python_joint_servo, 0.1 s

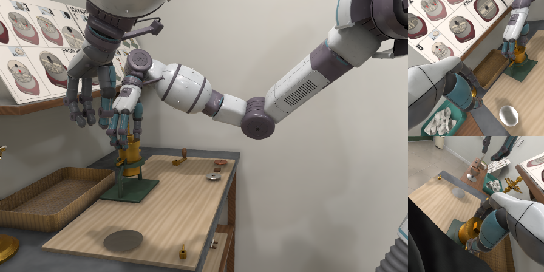R joints 54 30 -9 87 69 -99 -54, 729 -298 180, -1 0 -100, 29 96 0, 63, tips 22 16 153, 30 99 155, 6 100 155. L joints 120 35 -107 106 69 -50 48, 725 -12 303, 0 0 -100, -83 55 0, 30, tips 21 -32 153, 30 -83 155, 5 -83 154. Torso joints 511. Base. Camera 476 667 433, 2 -97 -24, -100 -2 0
right.servo_j([0.939, 0.532, -0.164, 1.527, 1.197, -1.730, -0.946])
right.gripper.move(0.063)
right.move_thumb(0.022, 0.016, 0.153)
right.move_index(0.030, 0.099, 0.155)
right.move_middle(0.006, 0.100, 0.155)
left.servo_j([2.097, 0.619, -1.859, 1.855, 1.208, -0.866, 0.836])
left.gripper.move(0.030)
left.move_thumb(0.021, -0.032, 0.153)
left.move_index(0.030, -0.083, 0.155)
left.move_middle(0.005, -0.083, 0.154)
torso.move(0.511)
base.move(0.000, 0.000, 0.000)

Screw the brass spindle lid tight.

right.servo_j([0.872, 0.528, -0.125, 1.632, 1.076, -1.635, -0.706])
right.gripper.move(0.048)
right.move_thumb(0.024, 0.045, 0.148)
right.move_index(0.029, 0.080, 0.152)
right.move_middle(0.006, 0.087, 0.152)
